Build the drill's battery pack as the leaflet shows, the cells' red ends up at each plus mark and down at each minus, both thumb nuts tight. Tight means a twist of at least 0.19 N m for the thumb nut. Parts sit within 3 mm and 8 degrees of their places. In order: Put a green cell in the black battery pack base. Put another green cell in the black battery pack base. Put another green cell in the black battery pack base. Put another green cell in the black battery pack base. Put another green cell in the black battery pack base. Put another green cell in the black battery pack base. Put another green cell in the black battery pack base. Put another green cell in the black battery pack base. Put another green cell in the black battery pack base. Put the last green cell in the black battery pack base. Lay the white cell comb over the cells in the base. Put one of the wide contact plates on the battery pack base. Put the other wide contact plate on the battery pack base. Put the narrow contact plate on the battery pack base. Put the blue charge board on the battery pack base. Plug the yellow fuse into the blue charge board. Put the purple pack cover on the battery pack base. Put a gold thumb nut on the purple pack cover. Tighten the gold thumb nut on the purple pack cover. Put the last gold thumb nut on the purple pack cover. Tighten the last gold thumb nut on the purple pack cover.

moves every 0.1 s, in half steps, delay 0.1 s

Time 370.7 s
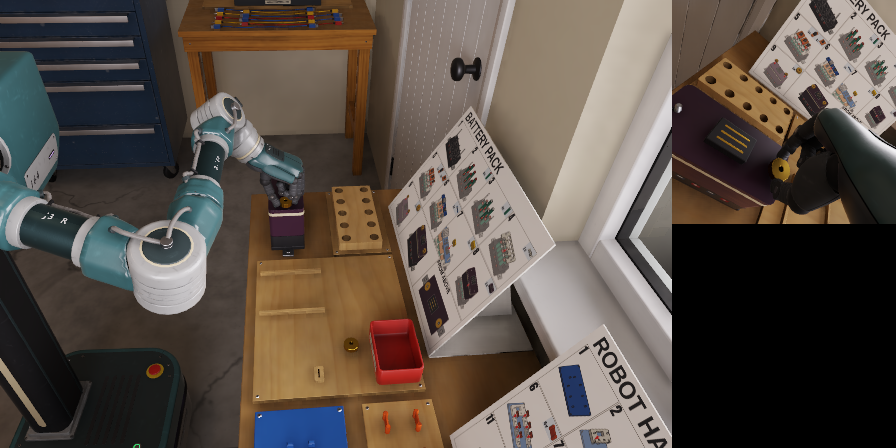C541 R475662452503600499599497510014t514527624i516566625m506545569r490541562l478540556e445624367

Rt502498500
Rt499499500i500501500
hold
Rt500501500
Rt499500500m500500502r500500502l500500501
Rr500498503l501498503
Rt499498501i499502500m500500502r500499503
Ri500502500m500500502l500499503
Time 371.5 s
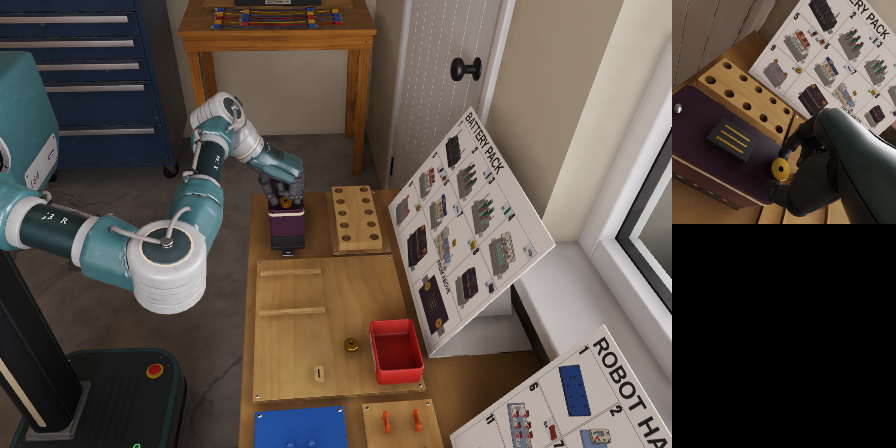C541 R475662452503600499599497510017t515525624i515569625m506545571r490540564l479539558e445624367

Rt500498500r500500501
R496502501
Rm500499501
R498502501
R499502503m500499501
Rm500500501
hold
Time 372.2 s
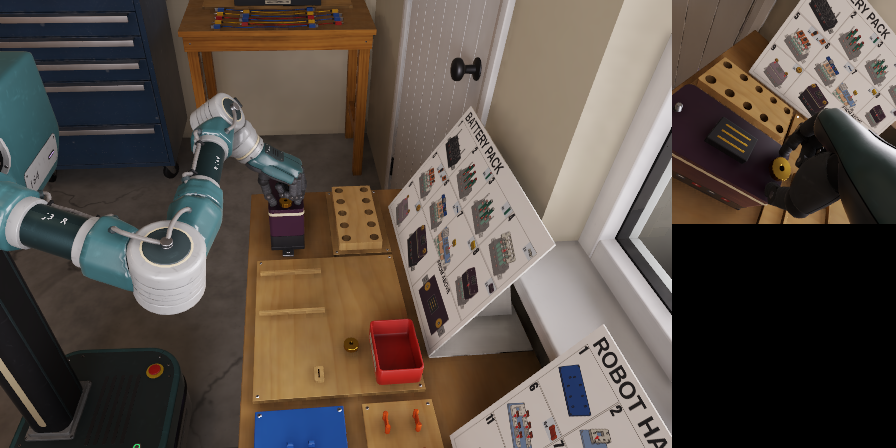C541 R475662452503600499599497510020t515522624i515571625m506544574r490540566l478539560e445624367

R499504503
R499500503
Rt501501501
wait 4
Rt501507500i500495500
hold
Rt500508499i499495500
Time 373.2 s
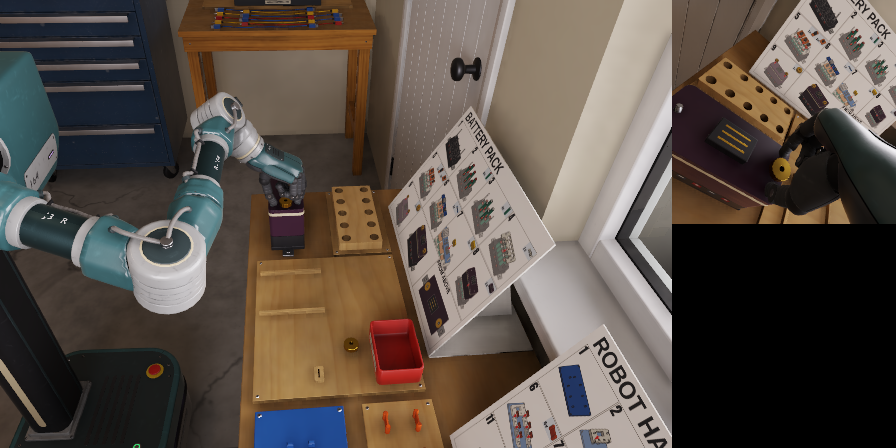C541 R475662452503600499599498510015t515526625i515568626m506544574r490540566l478539560e445624367

Rt500507499i500495500
Rt500502499i500495500
Rt500502499i500497499
Rt501507498i501493498m500500499r500501499l501500499
R498502501t501513497i502489497m500500497r500500497l501500497
Rt501515496i502487496
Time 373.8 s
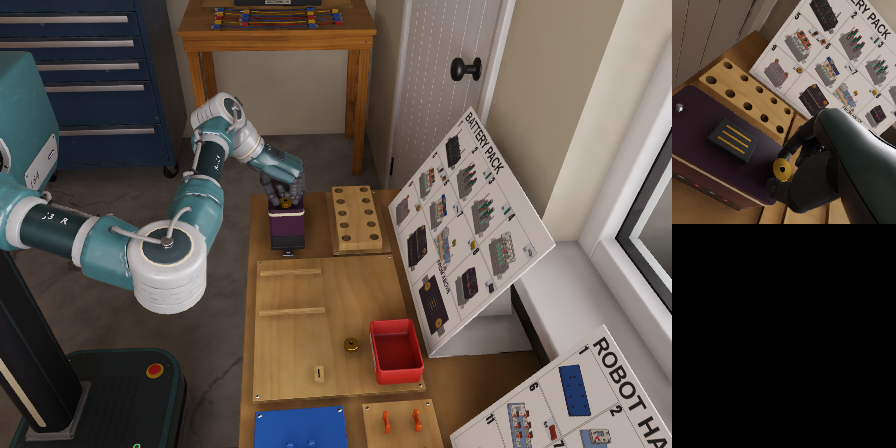C541 R475662452503600499599497510011t515529624i515564625m507544573r490540565l479539559e445624367

R498502501m500500497r500500497l501500497
Rm500500497r500500497l501500497
Rm500500497
Rm500500497r500500497l500500498
R498504501m500500497r499500497l500500498
hold
